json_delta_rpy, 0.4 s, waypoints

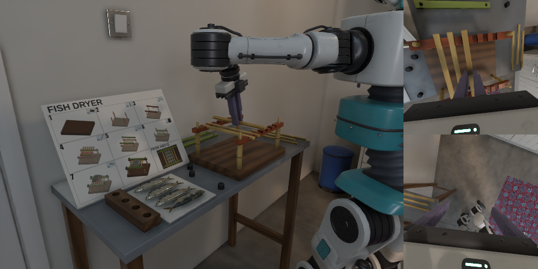R 340 -272 263, 0 0 -100, -77 -64 0, 128. L 352 349 157, 15 -25 -96, 50 -81 30, 14. Base. Camera -530 732 412, 92 -25 -31, -27 -96 0

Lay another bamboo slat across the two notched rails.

{"right": {"position": {"x": -0.1, "y": 0.0, "z": 0.0}}, "left": {"position": {"x": -0.5, "y": 2.3, "z": -8.4}, "rotation": {"roll": 0.0, "pitch": 0.0, "yaw": 0.5}, "grip": 0.00}}
